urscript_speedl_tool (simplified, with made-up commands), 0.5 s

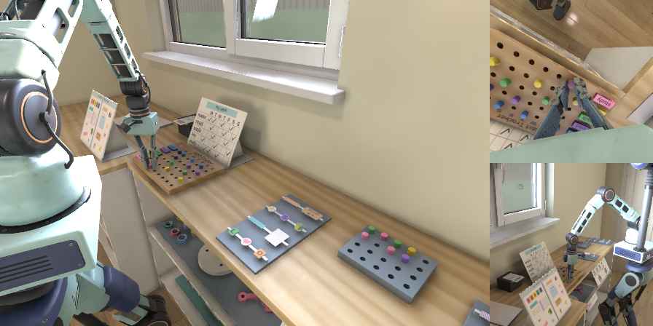R -355 477 897, 0 100 1, -100 0 8, 14. Base. Camera 1281, -1 48 88, 100 2 0

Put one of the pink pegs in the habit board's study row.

speedl(in_tool([0.000, 0.000, -0.019, 0.00, 0.00, 0.00]), a=5)
rq_move(201)
set_base([0.000, 0.000, 0.000])
